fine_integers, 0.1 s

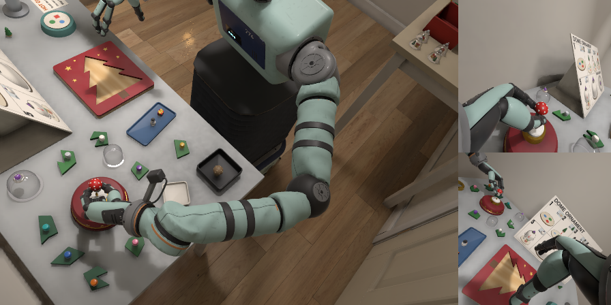R 459 -111 198, 0 0 -100, 100 0 0, 81, tips 13 -10 103, 18 89 104, 3 90 105. L 691 160 94, -22 -80 -57, -97 26 1, 3, tips 14 -29 105, 14 -51 105, 5 -38 53. Base. Camera 754 443 725, -45 -26 -85, -74 64 20
45916,-11091,19784,-22209,-22218,43,8060,1259,-1034,10330,1784,8898,10428,338,8962,10528,69095,16043,9357,13841,-17979,7205,273,1373,-2924,10469,1388,-5133,10514,537,-3779,5261,0,0,0

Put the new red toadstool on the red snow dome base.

45926,-11091,19780,-22211,-22218,43,8060,1258,-1031,10331,1785,8896,10429,337,8960,10529,69428,15776,9013,13865,-17969,7227,0,1513,-3847,10205,1502,-4189,10217,537,-3782,5253,-4,1,1
